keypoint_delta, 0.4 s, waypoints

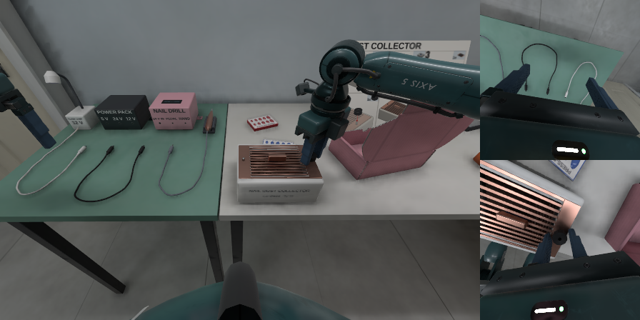R 173 306 354, 0 100 0, 81 0 59, 33. L -433 223 302, 0 100 0, -100 0 0, 110. Base. Head 0 42. Camera 399, 0 67 74, 100 0 0

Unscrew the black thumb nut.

R500500500505500504495500497 B500500500 E500500
